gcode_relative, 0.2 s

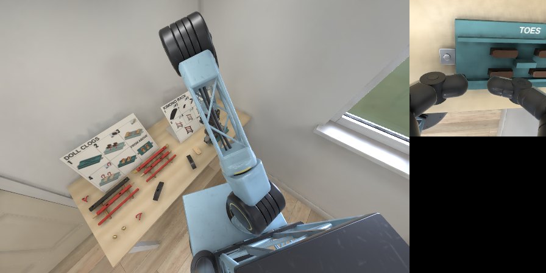R 581 -41 45, 7 -12 -99, 55 -82 14, 21, tips 0 -23 158, 30 125 157, 0 21 160, -30 125 157. Base. Camera 11 183 905, 56 -16 -81, -27 -96 0

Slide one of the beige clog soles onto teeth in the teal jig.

G91 G1 X-0.4 Y1.6 Z10.8 A0.0 B0.0 C1.5 S38.4
M100 (thumb) 0.0 -7.4 1.0
M100 (middle) 0.0 6.8 0.0
